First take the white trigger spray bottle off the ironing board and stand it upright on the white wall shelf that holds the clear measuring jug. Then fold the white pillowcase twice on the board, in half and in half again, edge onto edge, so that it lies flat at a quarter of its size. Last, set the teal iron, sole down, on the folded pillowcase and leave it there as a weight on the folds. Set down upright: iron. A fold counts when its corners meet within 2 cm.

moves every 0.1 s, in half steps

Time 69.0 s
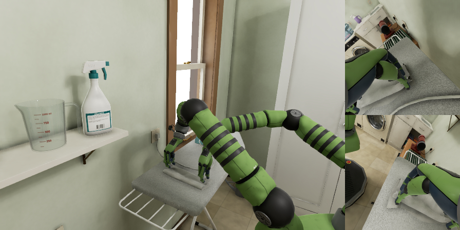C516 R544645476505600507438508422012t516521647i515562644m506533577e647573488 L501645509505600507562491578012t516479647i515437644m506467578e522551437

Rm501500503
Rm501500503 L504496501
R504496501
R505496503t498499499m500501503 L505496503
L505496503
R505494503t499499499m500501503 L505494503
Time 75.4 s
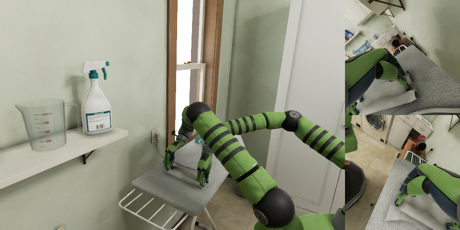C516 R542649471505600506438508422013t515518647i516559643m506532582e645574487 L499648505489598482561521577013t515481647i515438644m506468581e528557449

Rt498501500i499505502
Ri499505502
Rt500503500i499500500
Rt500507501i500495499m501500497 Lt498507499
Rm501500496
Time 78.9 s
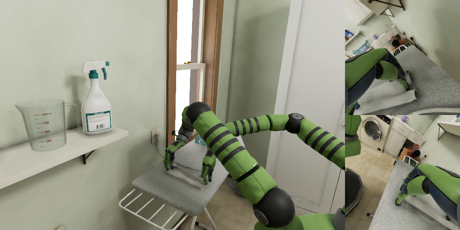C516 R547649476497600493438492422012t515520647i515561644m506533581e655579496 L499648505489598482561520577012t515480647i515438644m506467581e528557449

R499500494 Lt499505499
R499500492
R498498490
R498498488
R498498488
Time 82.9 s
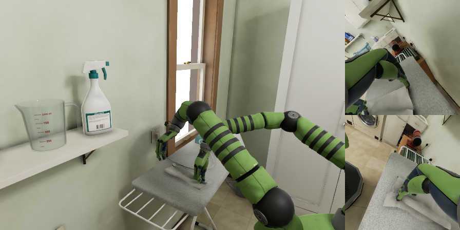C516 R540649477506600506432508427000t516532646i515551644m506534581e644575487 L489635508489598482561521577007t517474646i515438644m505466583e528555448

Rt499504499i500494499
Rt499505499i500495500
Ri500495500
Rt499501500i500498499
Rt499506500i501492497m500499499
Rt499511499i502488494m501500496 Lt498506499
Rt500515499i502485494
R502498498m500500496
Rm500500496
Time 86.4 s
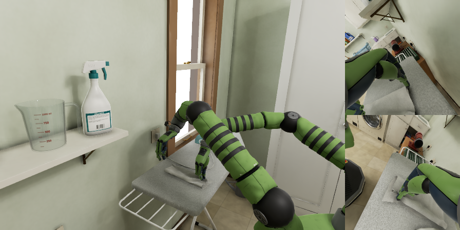C516 R541647481505600506436508424000t516533646i515548645m507535573e644576488 L489635508489598482561521577007t517474646i515438644m506466583e528555448

R505498505
hold
hold
Rm501500496
hold
hold
Lm499500501
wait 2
Lm500500501
hold
R504498499
R504500501
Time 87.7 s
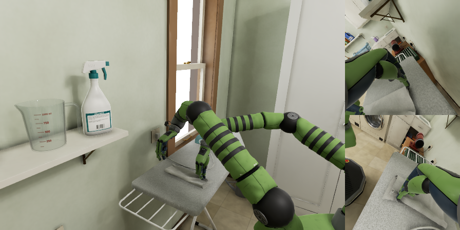C516 R541647482506600506437508423000t516533646i515548645m507534571e644576488 L489635508489598482561521577007t517474646i515438644m506466584e528555448

R507500505
R507502505
R507502505t500513499i502489494m500500497
R505500503t499503500i501498497m500499502 Lt499506499m501500501
R505498503t499492501i501508499m500497505
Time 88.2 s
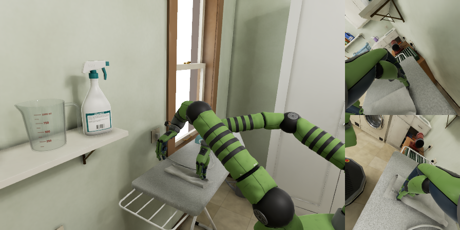C516 R542648483506600506437508423000t516534646i515549644m506534572e645576489 L489635508489598482561521577008t517475647i515438644m506466584e528555448

R505498503t499488500i500511499m500497506
R507498505t498488500i499512501m500498505
R507498505i499506501
R507496507t498497500i500501500m501501502
R507496507
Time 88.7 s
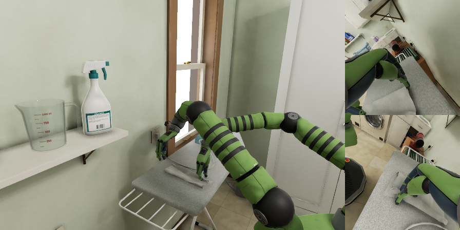C516 R543648484506600506437508423009t516522647i515561644m506531577e645577489 L489635508489598482561521577009t517476647i515438644m507466584e528555448

R510492511t499500500m500501502
R515490516m500501502
R517482519
R519474519m500501502
R523460517
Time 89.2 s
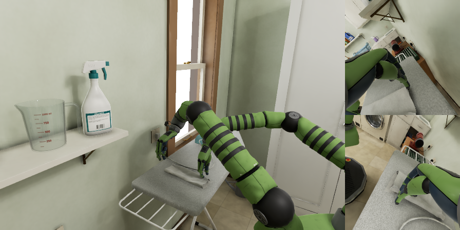C516 R545646487506600506437508423009t516522647i515560644m506532578e647576490 L489635508489598482561521577009t517476647i515438644m507466584e528555448

R524444512
R524438508m500501502
R521442505e518482501
R514458502
R510476500
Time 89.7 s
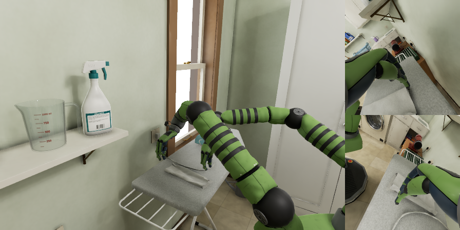C516 R548636489505600506437508423009t516522647i515560644m506532578e651571490 L489635508489598482561521577009t517476647i515438644m507466584e528555448

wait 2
Rt499499499m500501503
Lt499504498
hold
R503500491498498502500m500501503 Lt499505498
R503504481497494505500
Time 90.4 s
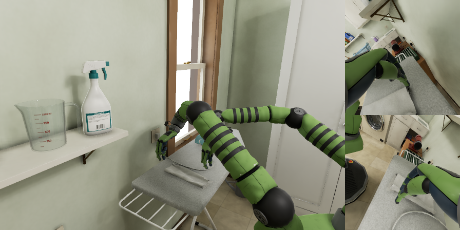C516 R549635489505600506437508423008t517524647i515561644m506533580e652571490 L489635508489598482561521577007t517474646i515438644m507466584e528555448

R502512465491488509500
R502522449484482515500m500501502
R502528435479476518500
R500532427475474520500
R501532429477474518500
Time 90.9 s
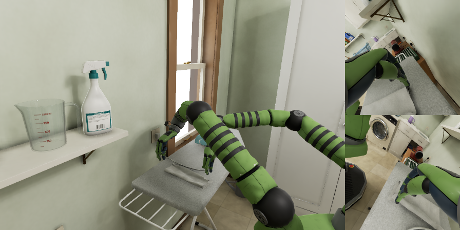C516 R548639479497600496446495416008t517524647i515561644m506533581e654576494 L489635508489598482561521577007t517474646i515438644m507466584e528555448

R501530441480478515500
R499528456486484512500
R499528472
R499528484495496505500t499497498
R499528492
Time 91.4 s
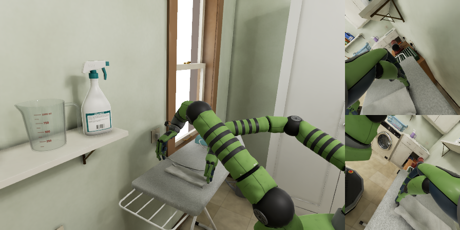C516 R547645471490599486456483412007t517525647i515561644m506533581e655584497 L489635508489598482561521577007t517474646i515438644m507466584e528555448

R499524494
hold
R497504496
R495500495
R493498493t499494499
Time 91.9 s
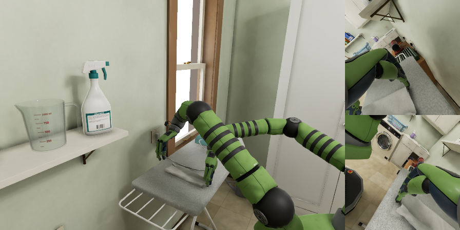C516 R546648470490598485456482412005t517527646i515561644m506534581e654586497 L489635508489598482561521577007t517474646i515438644m507466584e528555448

R491498491t498494499
R491498491
R492498491
R495498493t498496500m501500500
hold
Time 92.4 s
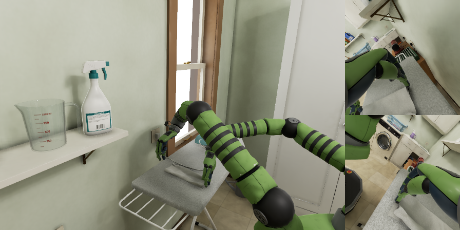C516 R544648469490598485456482412007t516525647i515561644m506533581e652586497 L489635508489598482561521577007t517474646i515438644m507466584e528555448

hold
hold
hold
R504492497t498498500 L512506500498500500500
R504486497498500502500 L524514500494500503500e517506519
R502482500494500503500 L543526501491500506500e533504531
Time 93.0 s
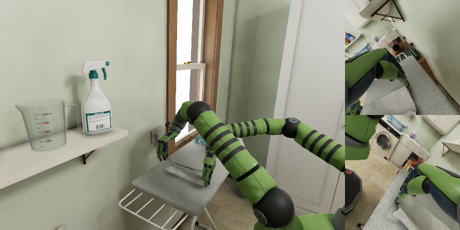C516 R544647468489598485456482412010t516522647i515561644m507533581e652586496 L490636508489597481561522576007t517474646i515438644m507466584e528556449

R499482504491500506500 L555534501489500508500e545506539
R495486507489500508500t499499500 L557538501489500508500e549508543
R491492508487500508500 L551538500489500508500e547510541
R491496508489500508500 L538534500e536510533
R491500508489500508500 L526528500
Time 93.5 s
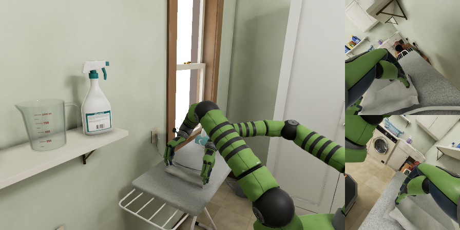C516 R542645469485596478457474414010t516522647i515561644m507533581e652589498 L499643508484595474560530575007t517474646i515438644m507466584e537556455

R493508505t499499499m500501501 L516524499
R496510503 L512520498t498506499
R500508502m499501501 L506514497
R504504501
R507502505m500500501 L499502492
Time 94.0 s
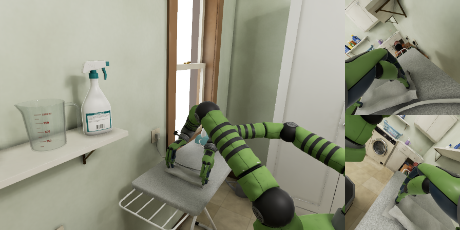C516 R542647470483595476458471414008t517524647i515561644m506534581e652592499 L501647508484595474559530574009t517476647i515438644m507466584e538558457

R511500508 L496500488
R514498512 L494498487m500500499
R516498514m501500500 L494498485
R514498512t498497500m500500499 L494496487t498505499m500500498
R511498508 L496496488
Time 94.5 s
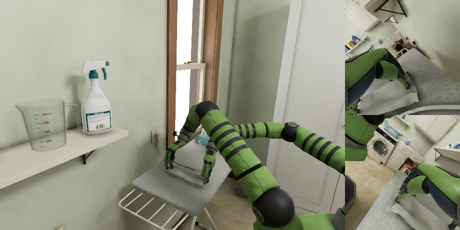C516 R544647473483595475458471414009t516523647i515561644m506533581e654592500 L499647506484595474560530575010t516477647i515438644m507466583e537557456

Lt497506499
Lt498504499m500500499
Rt499499500 L502498498t499503500
Lt499502500m500500498
R502498500
hold
R504496499 L502496498t499502500
R505486495 L502486498
R511476492 L502472498
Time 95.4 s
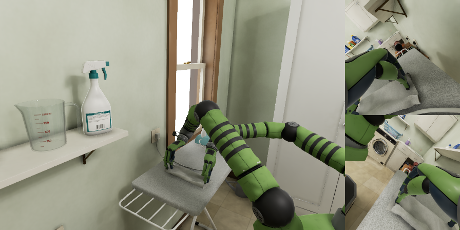C516 R544647473483595476458471414010t516522647i515561644m506533581e655592500 L499647505484595474560530574012t516479647i515438644m506467582e537556455

R526476498 L496456503504500497500
R541484505 L489444508509500494500t499501500
R545500517 L478436516516500489500
R538512522 L471436519520500487500
R523520519 L471444519520500487500
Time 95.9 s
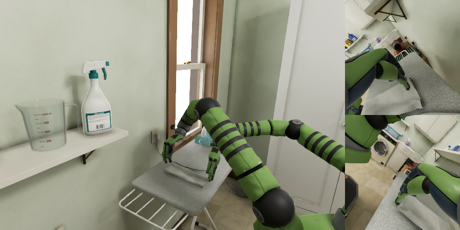C516 R550645475483595476458471414010t516522647i515561644m506533581e661590502 L496637507488597480561523576012t516479647i515438644m506467582e536552451

R512524512 L476456516516500489500m500499500
L487470510511500494500t499501499
R502510500
R499502496 L500492500504500499500
R495500493 Lt499503499
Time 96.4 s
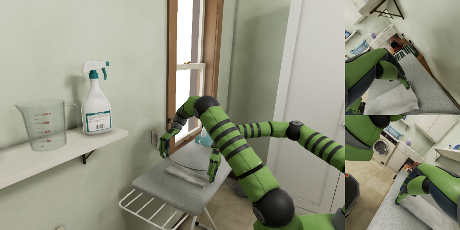C516 R551648476483595476458471414010t516522647i515561644m506533581e661592503 L493632510493599488562514578010t516477647i515438644m506466582e535550448

R492498489
R490498487
R492498487
R492498489
R494498491t498499500 Lt500503498
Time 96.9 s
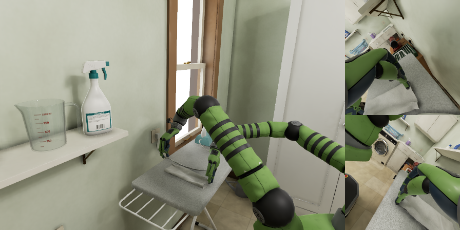C516 R549648474483596476458471414010t516522647i515561644m506533581e659592502 L493632510493599488562514578010t516477647i515438644m506466582e535550448

hold
R499498496 Lm500500501
hold
hold
R504488497t498499500
R506476497
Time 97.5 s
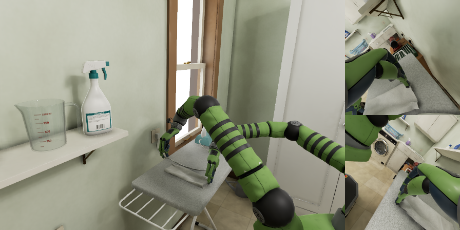C516 R549647474483595476458471414010t515522647i515561644m506533581e659592502 L493632510493599488562514578007t517474646i515438644m506466583e535550448

R511462502506500497500
R516454510511500494500t499500500
R522444521520500489500t500499500
R525440528526500484500t500499500
R525444526526500484500
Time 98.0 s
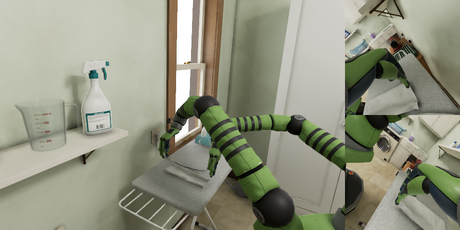C516 R552638477489598485456482412010t516522647i515561644m506533581e660583499 L493632510493599488562514578007t517474646i515438644m506466583e535550448

R520454523520500487500t499500500
R514472514513500492500
R509484507507500495500
Rt500500499m500501501
Lm500500499
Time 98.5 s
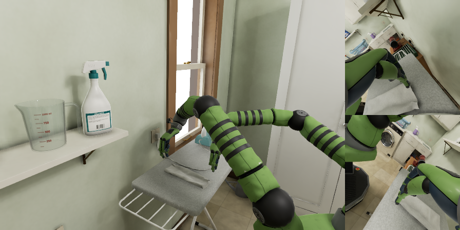C516 R554634480494600493456491411009t516523647i515561644m506533581e659576496 L493632510493599488562514578007t517474646i515438644m506466583e535550448

hold
Rt499497499
hold
Rt499491500i500507502m500500506
Rt499482500i500523503m499505525
Rt499467498i504536502m498530551
Rt500463495i504538498m499568554
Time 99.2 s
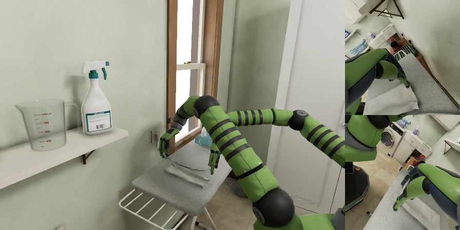C516 R554634480494600493456491411056t516499646i517591647m505550624e659575496 L493632510493599488562514578007t517474646i515438644m506466583e535550448

Rt501471495i503527497m501568534
Rt500482496i505513498
Rt499487496i504504499m501517499
Rt499493498
Rt499497499m500503499
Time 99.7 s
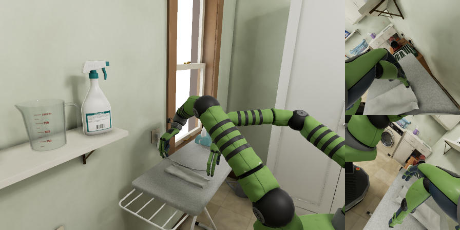C516 R554634480494600493456491411118t515472640i523610644m506610644e659575496 L493632510493599488562514578007t517474646i515438644m506466583e535550448

hold
hold
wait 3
R504492512502504502500t500504501i500499500m500499500e507502503 L506492485
R506484527507510503500t500512502i500493500m500493500e521496505 L509484466
R512472551511520506500t500513504i500488500m500488500e535480504 L512474439
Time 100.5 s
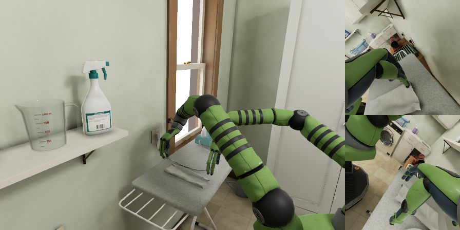C516 R554633483493600495453492412110t515481643i523605644m506606644e660575496 L494631508493599488562514578007t517474646i515438644m506466583e535549447

R515460570518530509500t500514501i500488500m500488500e547464503 L517464414
R518452588520536511500t500511500i500488500m500488500e556452497 L520458398
R520446596522540513500t500511500i500488500m500488500e556450495 L520454387
R518444600524540512500i500488500m500488500 L522452383
R519444602524540512500t500503501i500488500m500488500 L522452383
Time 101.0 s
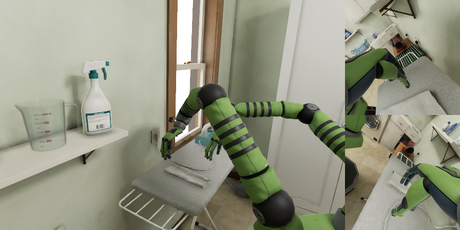C516 R557624501487599510434499425077t515493647i523585644m506586644e670567496 L497624488493599488562513578007t517474646i515438644m506466583e536536430

R519444602524540512500t500503498i500495500m500495500 L524452383
R519444602525542514500t500505499i500496500m500495500 L523452381
R519444602525542514500t500505500 L523452381
R519446602525542514500 L521452381
R517448605524542512500t500503500 L521452381
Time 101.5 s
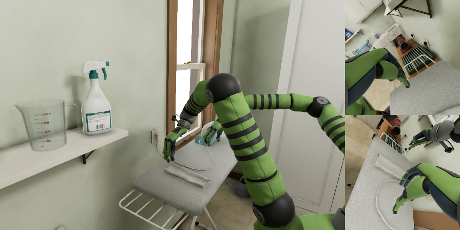C516 R560614522484594530416503446064t515500645i523579644m506579644e677558492 L501615466493599489562513578007t517474646i515438644m506466583e540526408

R517450605524542512500t500503501i500497500m500499500 L522454383
R517454607526542512500t500501500i501500500m501500500 L522454385
R517458607527540514500i500501500 L521456391
R516464609527540514500 L518464410
R516470613525540514500 L515472431
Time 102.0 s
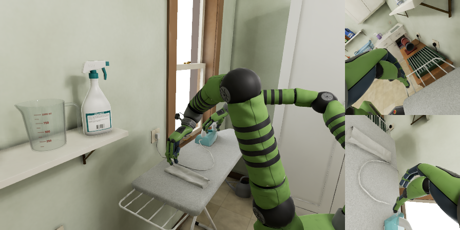C516 R563605544488587548404502472062t515502645i523580644m507579644e679551487 L504607445493599489562513578007t517474646i515438644m506466583e546521386

R517478615525542514500 L509484458
R515484617524542512500
R515490619526542512500
R515496621526540512500 L503496495
R516502623526540512500
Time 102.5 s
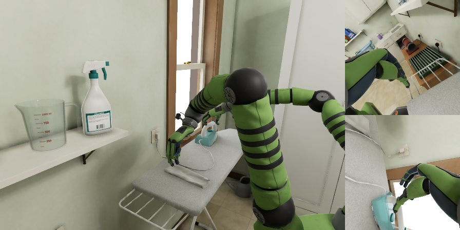C516 R566603568497577563400496499062t515502645i523580644m507579644e673549484 L505605442493599488562514578007t517474646i515438644m506466583e547520381

R516508627525542514500
R514514627525542514500
R515514629526542512500
R514514623526540512500e409556499
R513512615524536510500e412568504
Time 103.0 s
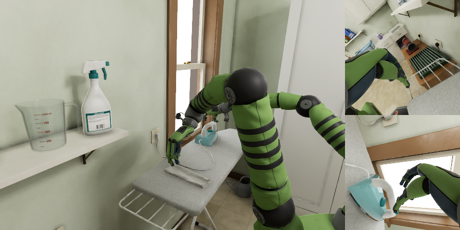C516 R569605594510567573404486526062t515502645i523580644m507579644e658554482 L505605441493599488562514578007t517474646i515438644m506466583e547520381

R509510592520528509500e426566508
R507506568515522506500e442558507 Lm499500500
R504502540511514504500
hold
hold
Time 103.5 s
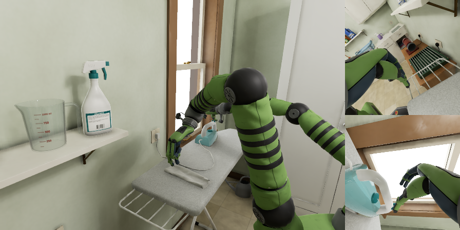C516 R570606605517562577409480536062t515502645i523580644m507579644e648564483 L505605441493599488562514578007t517474646i515438644m505466583e547520381

hold
hold
hold
R503510504t500503500i500497500m499497500 Lt498506499
R504524512t500503501i500498500m499499500
R505540521t500507501i500495499m500497499
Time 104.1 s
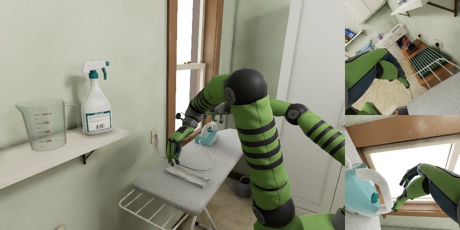C516 R571607606517561577409480536058t515505646i523578644m506577644e647565484 L505605441493599488562514578008t516476647i515438644m505466583e547520381

R507552529500502500500t500501500i500499500m500499500
R509558533
R510560535
R509552529
R506542523500502500500t500499500 L502498498m501500500
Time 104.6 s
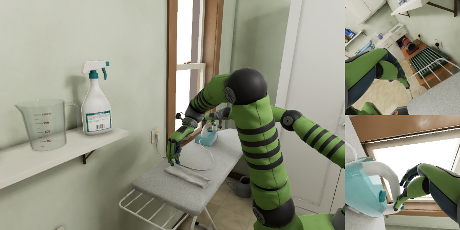C516 R572618612518561577409480537055t515506646i523577644m506577644e646574488 L505605442493599488562514578009t516476647i515438644m505466583e547520381

R505528515
hold
hold
hold
hold
Rt500503500i500497500m500497500
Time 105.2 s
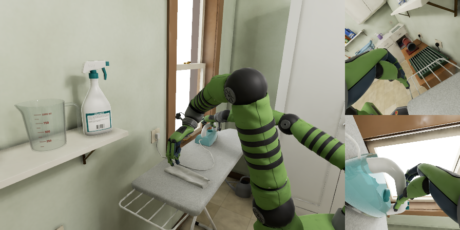C516 R572622614518561577409480537056t515505646i523577644m506577644e645579490 L505605441493599488562514578009t516476647i515438644m506466583e547520381

Rt500505500i500495500m500495500 Lm500500501
Rm500495500
Rt499500500i500495500m500495500
Rt500499500i500495500m500495500
Ri500495500m500495500 Lm500499500
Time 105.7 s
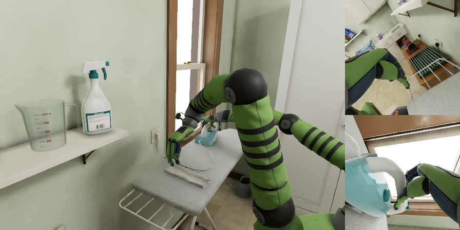C516 R572622614518561577409480537046t515508646i523569644m506569644e645579490 L505605441493599488562514578009t516476647i515438644m506466583e547520381

Ri500495500m500495500
Ri500495500m500495500
Ri500495500m500495500
Ri500495500m500495500
Ri500495500m500495500 Lm500500501
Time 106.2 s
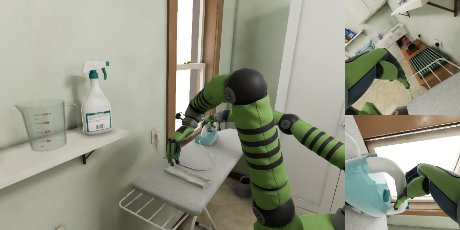C516 R572622614518561577409480537038t515508646i523561644m506561644e645579490 L505605441493599488562514578009t516476647i515438644m506466583e547520381

Ri500495500m500499500
Rt500501500i500500499m500499499 Lt500504498
Rt500514502i499493497m500495498
Rt501527502i498486494m500491496
Rt502536500i497480492m500488495 Lt499506498
Rm500488494
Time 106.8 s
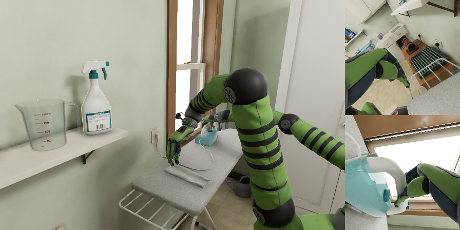C516 R572622614518561577409480537028t515516648i523559643m506560644e645579490 L505605441493599488562514578007t517474646i515438644m506466584e547520381

Ri497479491m500486494
R504494497
R504486497
R504476497
R504462497
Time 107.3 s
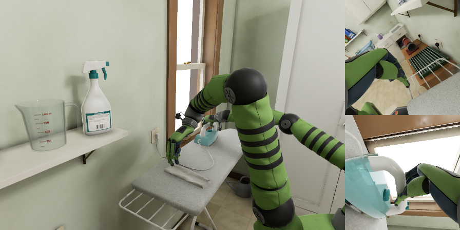C516 R572622615518562577409480537026t517519648i524559644m507560644e645579490 L505605442493599488562514578007t517474646i515438644m506466584e547520381

R503446495
R503440493t498526498i495477489m499485493
R501446492
R501460494 Lt498507499
hold
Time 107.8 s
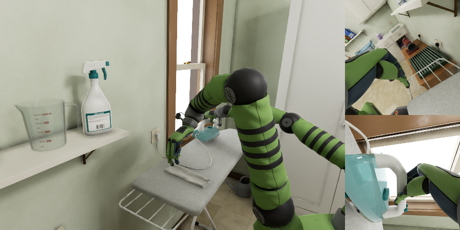C516 R572614615518561577409481537026t517520648i522560645m506560644e646578490 L505605442493599488562514578008t517476647i515438644m506466584e548520381

R503482493 Lm500500499
Lt499504499
hold
hold
Rt497525499i497476489m500486494
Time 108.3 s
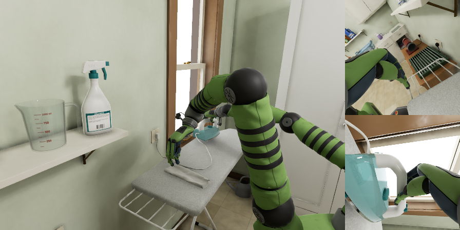C516 R572613614518561577409481537026t517520648i522560645m506560644e647577490 L505605442493599488562514578010t516477647i515438644m506466583e548520381

Lm500500501
hold
R503490493
Rt497525498
hold
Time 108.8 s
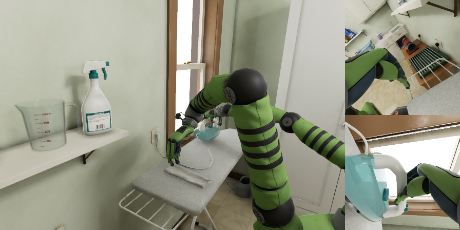C516 R572613614518561577409481537025t516519648i522560644m507560645e647577490 L505605442493599488562514578009t516477647i515438644m506466584e548520381

hold
R499482484500498502500
R495472470500494502500 Lt499504498
R488458451502488502500
R482450436502484500500
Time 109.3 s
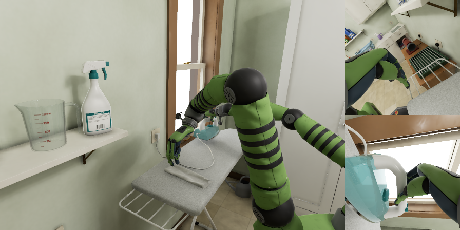C516 R570610611515561578408480534026t516519648i522560644m507560645e648572488 L505605442493599488562514578008t517475646i515438644m506466584e548520381

R478452425500478500500
R474458413500474500500
R473470407500468500500
R470478400500464500500t496525498m499487494
R471486397500462500500
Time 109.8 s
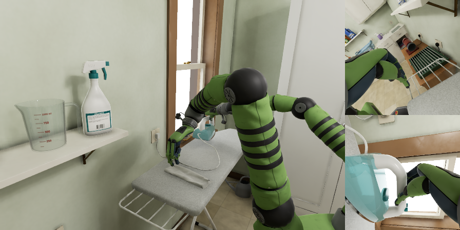C516 R564604595500560580403480515026t515519648i522560644m506560645e653557481 L505605441493599488562514578007t517475646i515438644m506466584e548520381

R469490398500462500500
R469492396500462502500
R469492398502460502500
R469494398502460502500 Lt499506499
R469494398500460500500
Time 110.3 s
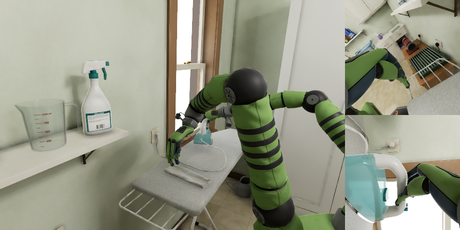C516 R556604576480559578403480490026t514519648i522560644m506560645e662548478 L505605441493599488562514578008t517476647i515438644m506466584e547520381

R467494398500460500500
R470490400500460500500
R470486400502460502500
R470484400502460502500
R470484400502460502500
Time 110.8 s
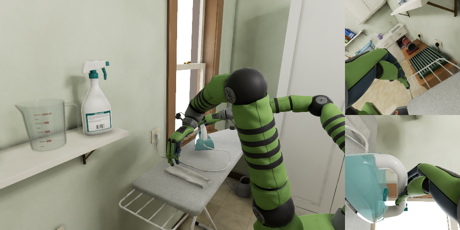C516 R548605557461559571408481465026t514519648i522560644m506560645e678555491 L505605442493599488562514578009t517477647i515438644m506466584e547520381

R470486402500460502500
R470488404500460502500t499525499i498478490
R470488404500460502500
R471488405502460502500
R471488405502460502500
